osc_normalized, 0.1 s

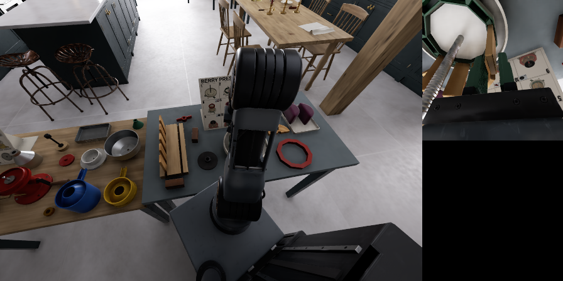R 345 -224 951, 0 0 -100, 63 77 0, 20. Base. Camera 0 127 1522, 48 -31 -82, -55 -84 0

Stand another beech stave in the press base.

[0.010, 0.043, 0.104, 0.000, -0.001, 0.014, 0.40, 0.000, 0.000, 0.000]
